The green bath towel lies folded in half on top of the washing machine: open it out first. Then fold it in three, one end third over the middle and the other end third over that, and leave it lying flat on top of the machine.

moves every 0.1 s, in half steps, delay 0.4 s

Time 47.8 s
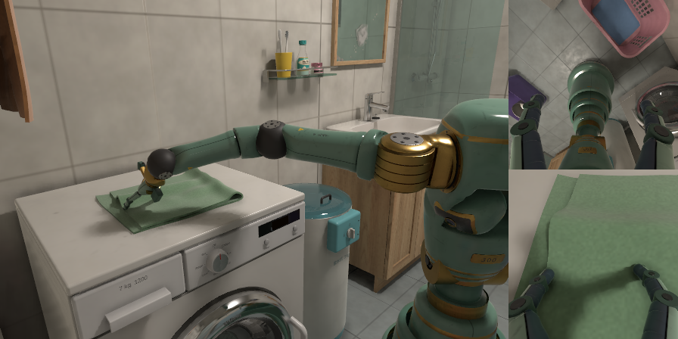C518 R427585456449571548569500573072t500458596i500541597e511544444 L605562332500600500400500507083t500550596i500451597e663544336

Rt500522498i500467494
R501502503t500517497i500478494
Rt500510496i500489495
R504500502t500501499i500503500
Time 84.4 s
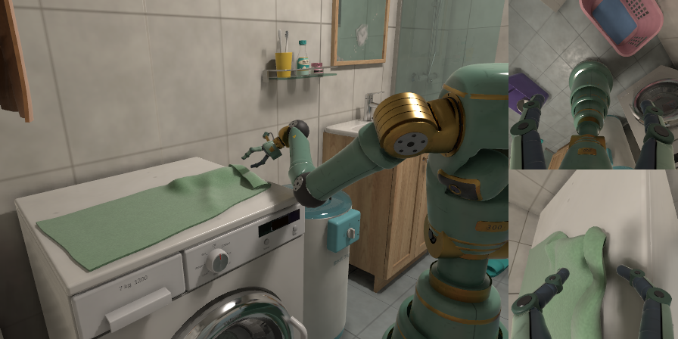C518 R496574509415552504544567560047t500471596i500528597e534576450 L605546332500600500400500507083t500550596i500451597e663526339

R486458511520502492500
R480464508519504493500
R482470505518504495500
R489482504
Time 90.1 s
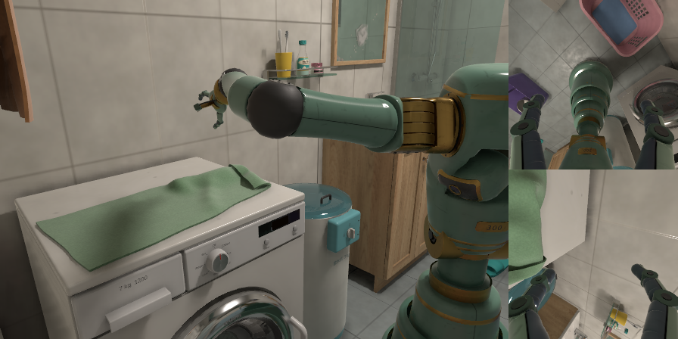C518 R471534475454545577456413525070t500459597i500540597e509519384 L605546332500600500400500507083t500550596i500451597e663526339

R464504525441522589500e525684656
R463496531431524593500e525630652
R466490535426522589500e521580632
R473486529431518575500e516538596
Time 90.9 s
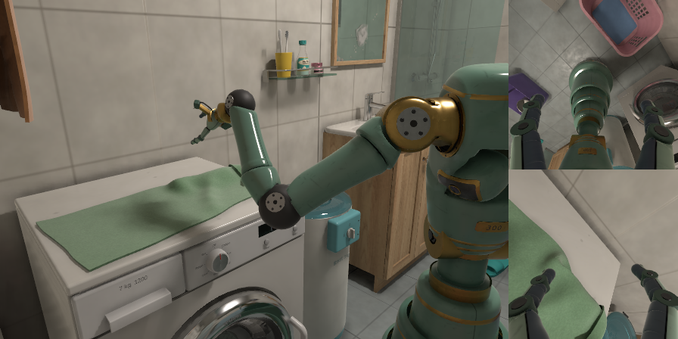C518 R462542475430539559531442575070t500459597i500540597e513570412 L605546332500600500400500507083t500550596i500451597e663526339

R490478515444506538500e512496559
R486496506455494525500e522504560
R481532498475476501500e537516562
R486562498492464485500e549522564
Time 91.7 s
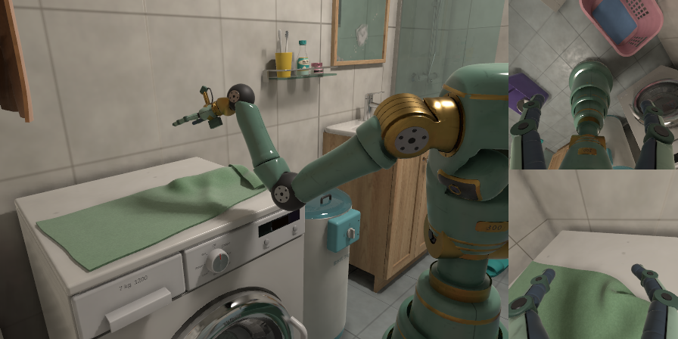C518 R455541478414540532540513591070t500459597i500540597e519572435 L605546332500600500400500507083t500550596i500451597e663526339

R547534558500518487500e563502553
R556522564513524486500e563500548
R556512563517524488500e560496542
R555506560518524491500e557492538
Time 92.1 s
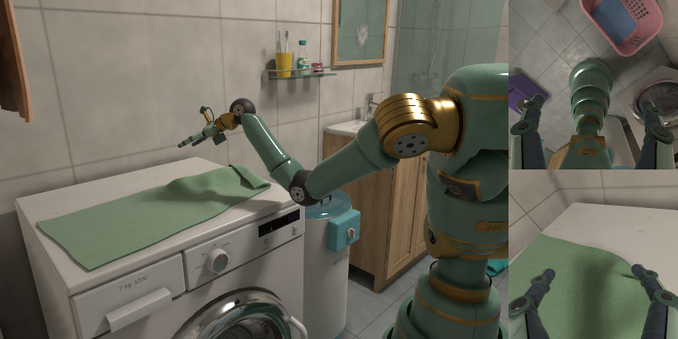C518 R458556482415552513527521594070t500459597i500540597e534575450 L605546332500600500400500507083t500550596i500451597e663526339

R554502555517522493500e552490534
R550498548514518494500e548488530
R545494544513516495500e543486525
R542492538511514496500e539486521
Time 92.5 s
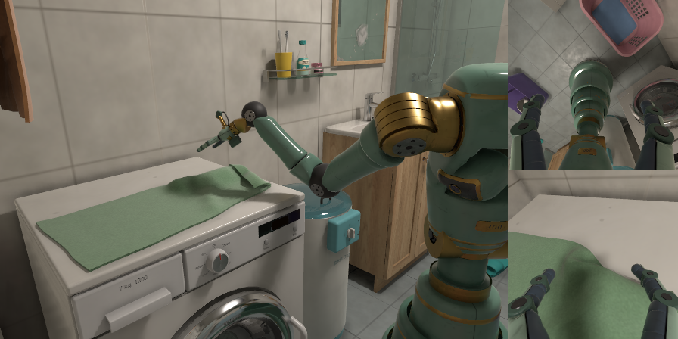C518 R468560494423556530543510590070t500459597i500540597e544575458 L605546332500600500400500507083t500550596i500451597e663526339

R537492533510512498500e534488516
R532492526508510497500e529490514
R527492522507510499500e523490511
R521494517505508498500e518492509
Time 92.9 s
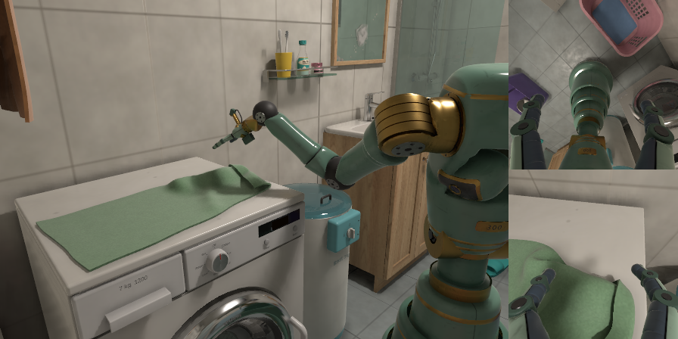C518 R479559505432555548556497583070t500459597i500540597e556571466 L605546332500600500400500507083t500550596i500451597e663526339

R514496513503504499500e511494505
R509498509
hold
hold
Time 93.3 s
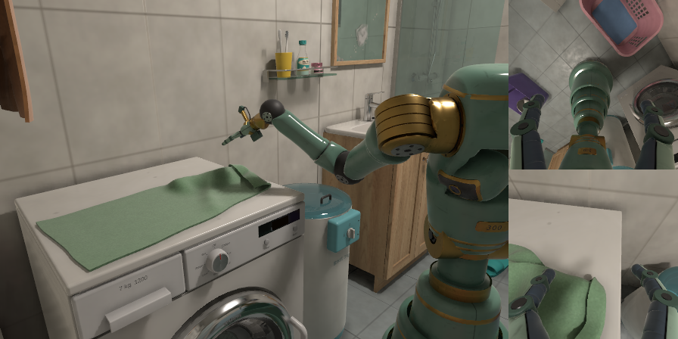C518 R484558509436553555561493579070t500459597i500540597e561570468 L605546332500600500400500507083t500550596i500451597e663526339

hold
R500504500501502498500t500504500i500495500
R500510500501504498500t500510501i500486501
R497516501502506496500t500504500i500497500
R497520501500506496500t500510500i500486500
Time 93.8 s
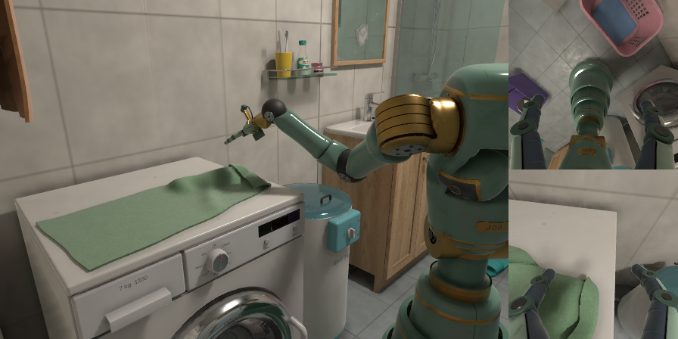C518 R486558511436553556562492578070t500459597i500540597e562569469 L605546332500600500400500507083t500550596i500451597e663526339

R497526501501508494500t500499499i500500499
R496530500502508492500t500504499i500497499
R496532500502508492500t500499499
R497530501502508492500t500503500i500498500
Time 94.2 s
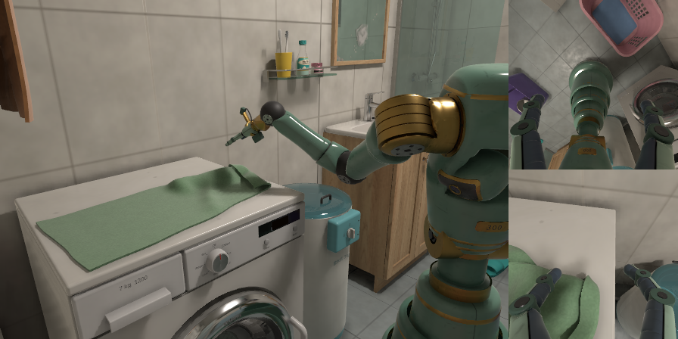C518 R485560510439554559564489576055t500466597i500532598e562570468 L605546332500600500400500507083t500550596i500451597e663526339

R499530502502508492500t500503500i500498500
R499534502501506494500i500494499
R499534502501504494500t500512499i500480496
R499532502503504493500t500503500i500496500
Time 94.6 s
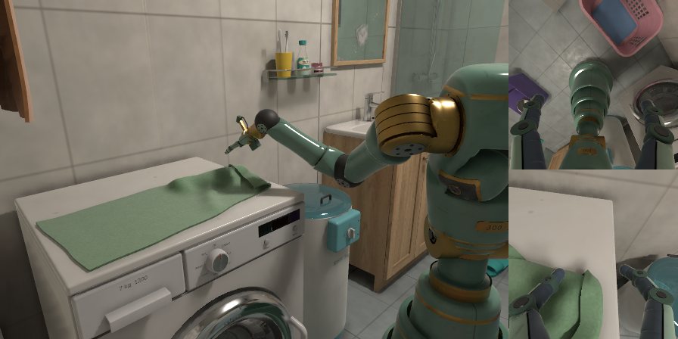C518 R484566510445556562567486573049t500469596i500529597e560572466 L605546332500600500400500507083t500550596i500451597e663526339

R501530503503504493500i500503501
R502526501501504494500
R502518501500504496500
R501514503502502496500
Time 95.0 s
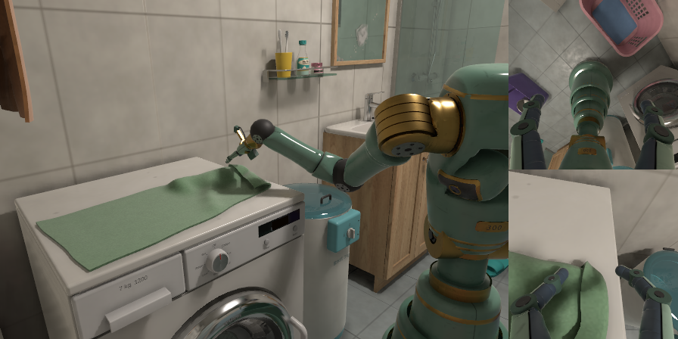C518 R484574510452558565570480569031t500476596i500518595e559574464 L605546332500600500400500507083t500550596i500451597e663526339

Rt500498500
hold
hold
hold
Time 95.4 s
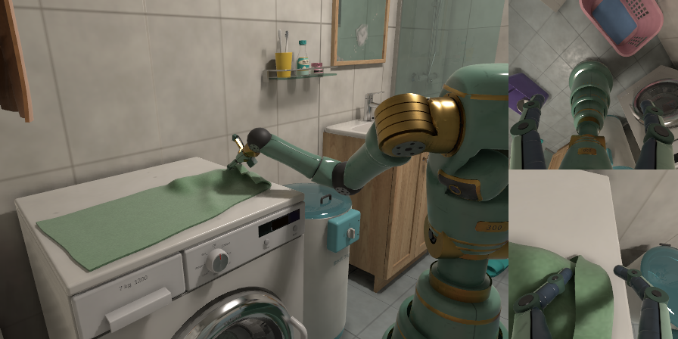C518 R484579510456559567571477567038t500475596i500524597e558575463 L605546332500600500400500507083t500550596i500451597e663526339

R502500501
hold
Rt500499501
hold
Rt500502500i500497499
R503504504t500501500i500499500
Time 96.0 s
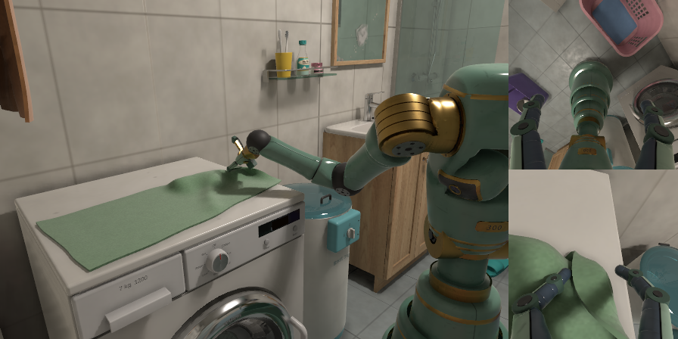C518 R484580510457559568571476567040t500474596i500525597e558576463 L605546332500600500400500507083t500550596i500451597e663526339

R504506506t500502500i500499500
R505506507498500499500t500507499i500490499
R507506508t500505500i500495500
R507504508499500502500t500505500i500495500
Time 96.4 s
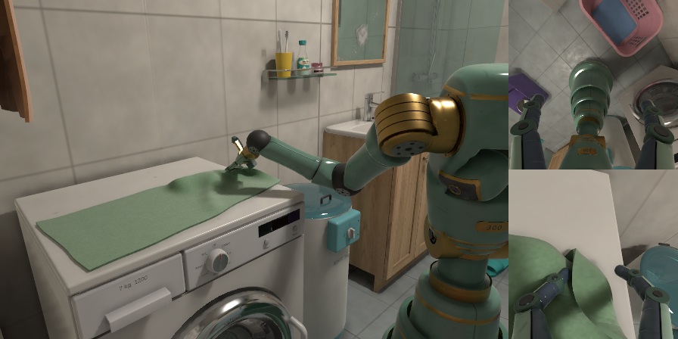C518 R484580510457559568571476567037t500475597i500523596e558576463 L605546332500600500400500507083t500550596i500451597e663526339

R507502508498500504500t500508498i500489497
R508500506496500505500t500505500i500496500
R508500506t500509497i500487496
R505498504t500517493i500478489
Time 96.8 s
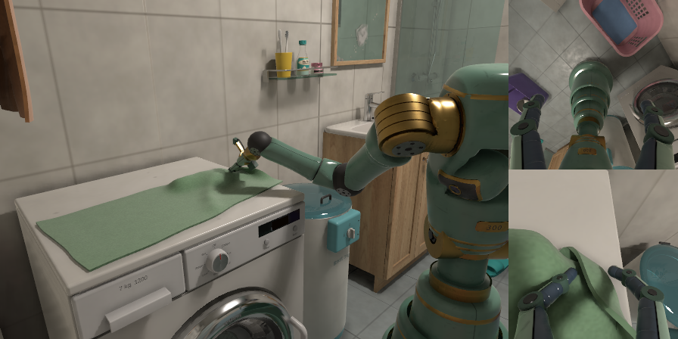C518 R485582512457560567571476567027t500481596i500518596e559576463 L605546332500600500400500507083t500550596i500451597e663526339

R503498504499500502500t500504499i500494499
Rt500494503i500509504
Rt500492503i500512504
Ri500511503
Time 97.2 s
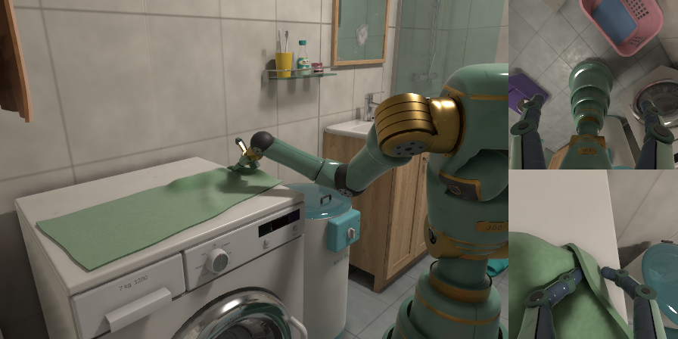C518 R486582513455560566571479567003t500491594i500505593e560576463 L605546332500600500400500507083t500550596i500451597e663526339

Rt500498501i500504501
hold
Rt500501500i500499500
hold
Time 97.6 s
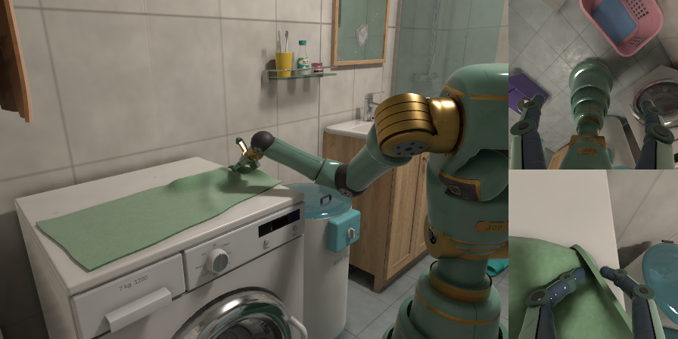C518 R486582513455560566571479567016t500486596i500513597e560576463 L605546332500600500400500507083t500550596i500451597e663526339

hold
Rt500503500i500497500
Rt500505498i500492497
Rt500502500i500498500
Rt500506498i500491497
Rt500499501i500501501
Rt500505499i500493498
Rt500510496i500487494
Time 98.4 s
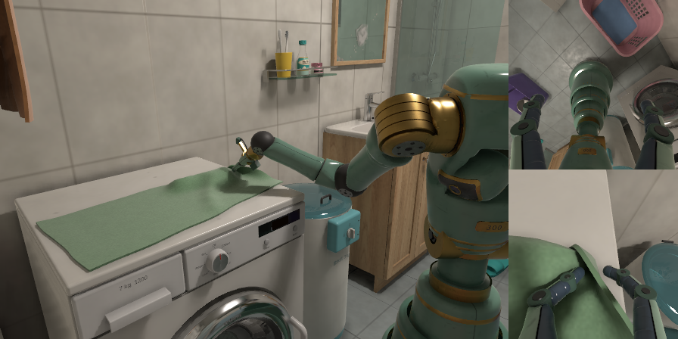C518 R486582513455560566571479567014t500488596i500513597e560576463 L605546332500600500400500507083t500550596i500451597e663526339

Rt500518490i500476485
Rt500522485i500472477
Rt500524483i500470473
Rt500523483
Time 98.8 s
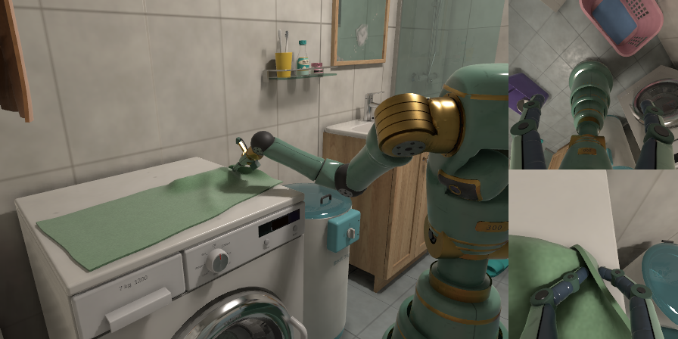C518 R486582513455560566571479567005t500491596i500507595e560576463 L605546332500600500400500507083t500550596i500451597e663526339

hold
Ri500470473
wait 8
Ri500469472
hold
hold
hold
R502496501496500503500
R501494503496500505500
R503492504495500506500
R503492504492498507500
R502490505489498510500
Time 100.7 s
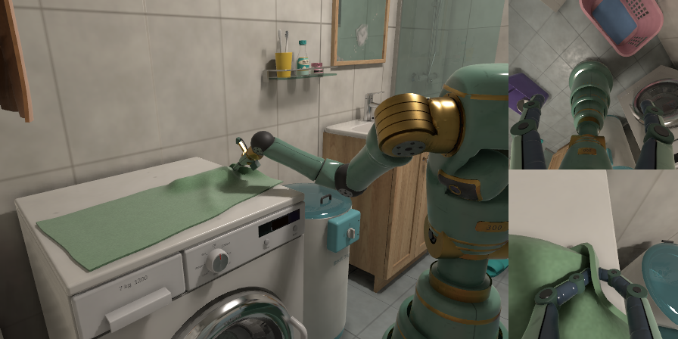C518 R486582513455560566571480567000t500496594i500505595e560576463 L605546332500600500400500507083t500550596i500451597e663526339

R502490505490500511500
R503490504490500511500i500469471
R503488504490498511500
R503488504491498509500
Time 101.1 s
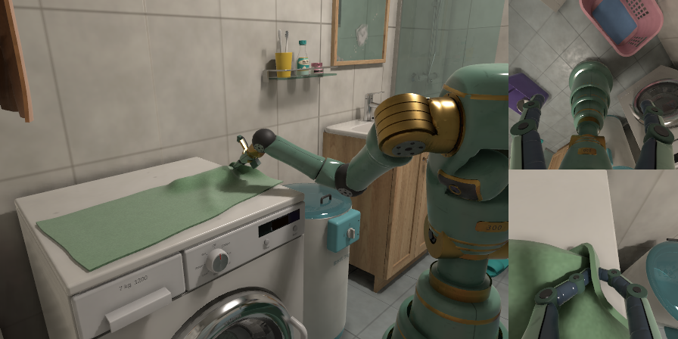C518 R486580513452561563571485568000t500496594i500505595e561576463 L605546332500600500400500507083t500550596i500451597e663526339

R505490504489500508500
R505492504489500510500e506494505
R503492504490498511500
R502490505490498511500
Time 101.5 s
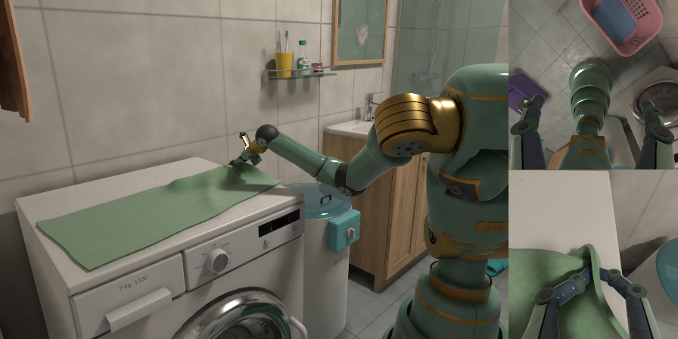C518 R486578513447561558572496570000t500496594i500505595e561576463 L605546332500600500400500507083t500550596i500451597e663526339

R502490505490498511500
R503492504491498509500
R503492504489500508500
R503492504489500510500
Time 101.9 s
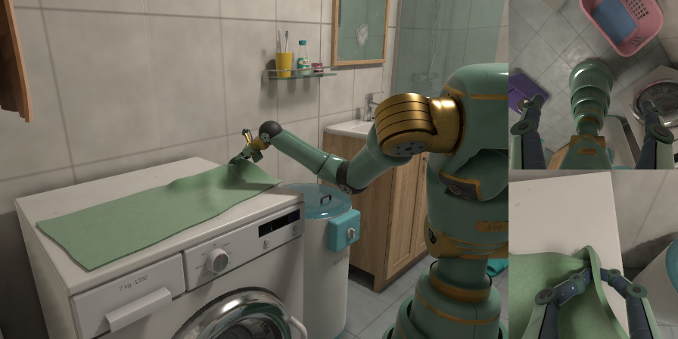C518 R486576514441562552571508570000t500496594i500505595e562575464 L605546332500600500400500507083t500550596i500451597e663526339

R505494504490498511500
R505494504490498511500
R504494506490500511500
R504496506489500508500e506496505
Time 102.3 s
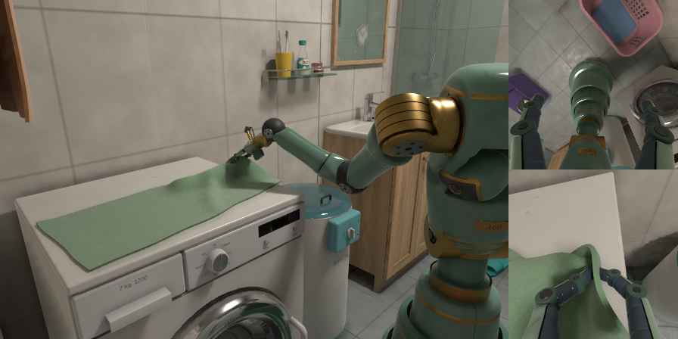C518 R486574514437561547569518570000t500496593i500505595e562575464 L605546332500600500400500507083t500550596i500451597e663526339

R503496504489498508500e512492508
R503494504490498511500e512492508
R503492504490500511500
R503492504489500510500
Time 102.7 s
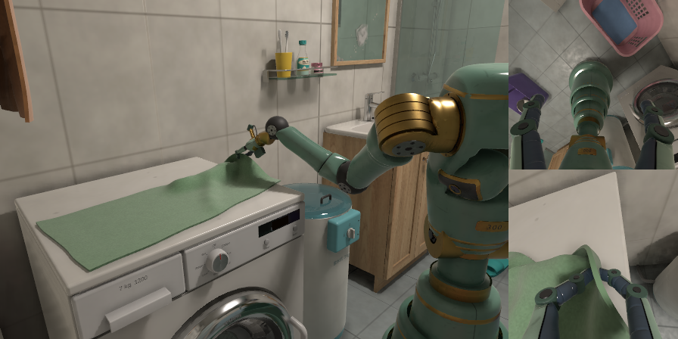C518 R487573515432559543567528568000t500496593i500505595e563575465 L605546332500600500400500507083t500550596i500451597e663526339

R501492503489498510500
R500492504491498509500e506492505
R500490504491500509500e509488509
R497488505489500510500e505488509
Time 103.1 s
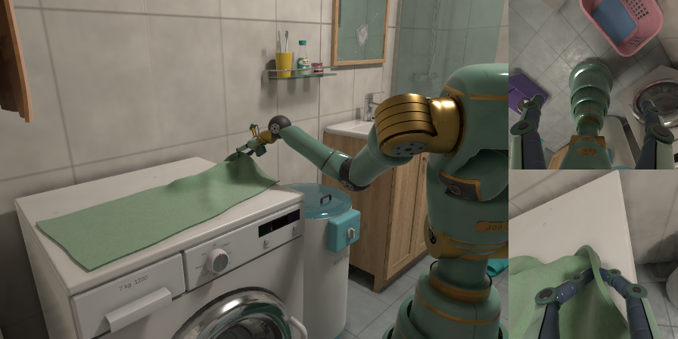C518 R487572515427557538564538566000t500496593i500505595e564574465 L605546332500600500400500507083t500550596i500451597e663526339

R496486505489498510500e499492506
R494484504491498509500t500520485
R494480504491498509500
R491478505489498510500
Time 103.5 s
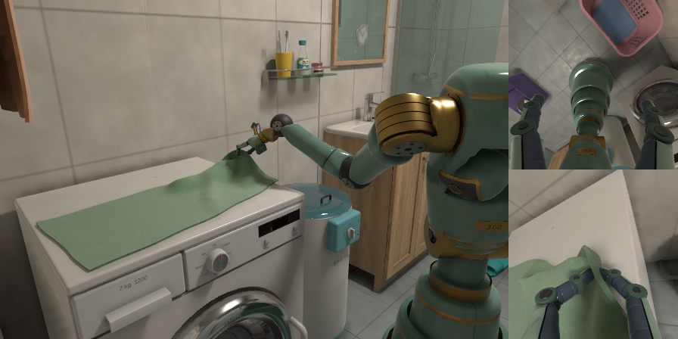C518 R486570516423555533561547564000t500497593i500505595e565572467 L605546332500600500400500507083t500550596i500451597e663526339

R488478506489498510500
R485476504491498509500
R483472503491498509500
R482470505489498508500
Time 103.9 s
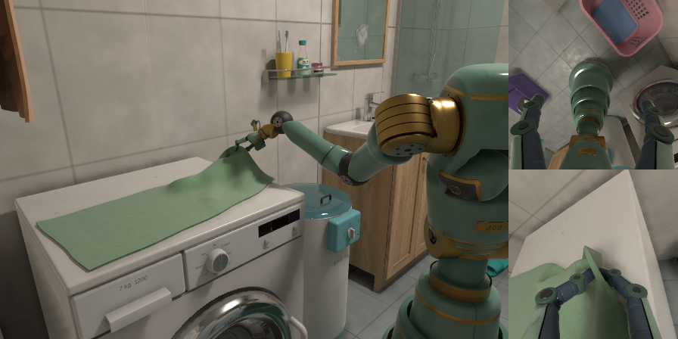C518 R485567516419552528557555561000t500497593i500505595e564571468 L605546332500600500400500507083t500550596i500451597e663526339

R482470505489496508500
R482472505492496507500
R486478502495498506500
R490482502496498505500
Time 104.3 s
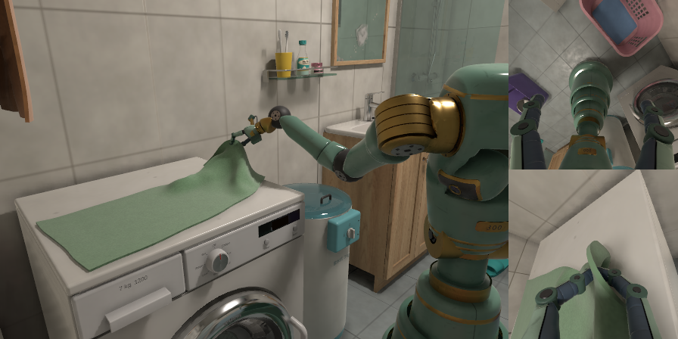C518 R481561516415547523551564557000t500497593i500505595e559567469 L605546332500600500400500507083t500550596i500451597e663526339

R496488503496500503500i500468470
hold
hold
hold
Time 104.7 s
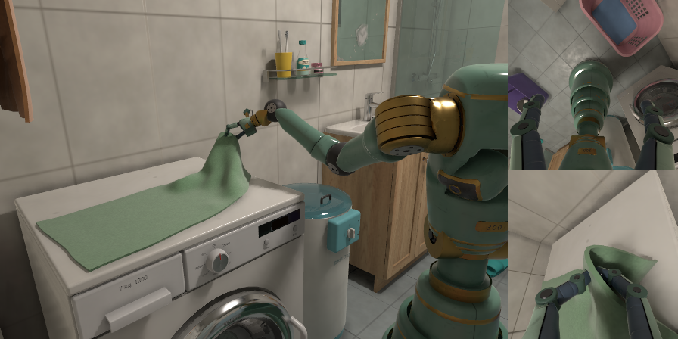C518 R477556516412544518547570555000t500497593i500505595e556564471 L605546332500600500400500507083t500550596i500451597e663526339

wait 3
R502502501499500502500
R504506502
R505512503496500503500
R506516501496500503500e512508499
R507520499496500503500e516508499
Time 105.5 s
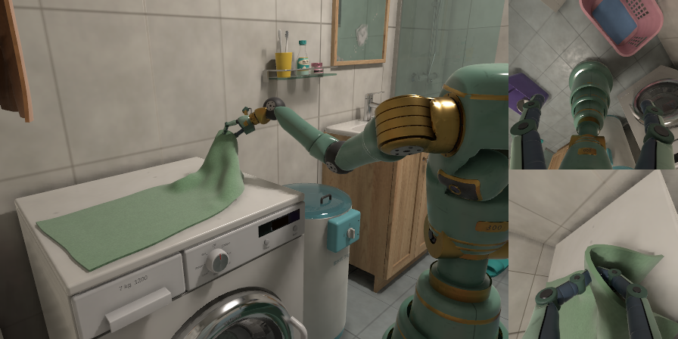C518 R477555517412544518546570554000t500497593i500505596e556564471 L605546332500600500400500507083t500550596i500451597e663526339

R505522498496502505500e515512496
R505524498496502505500
R507524499496500505500
R507524499496500503500
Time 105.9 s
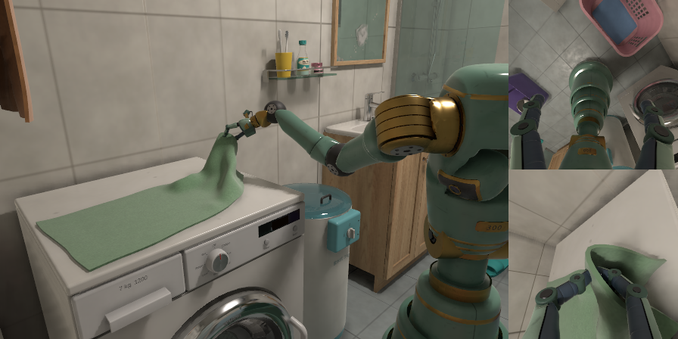C518 R477558516411543517545572553000t500497593i500505596e558566470 L605546332500600500400500507083t500550596i500451597e663526339

R507524499496502503500e512510494
R507522499496500503500e517506497
R509522500496500503500e515506496
R509524500496500503500e512512494
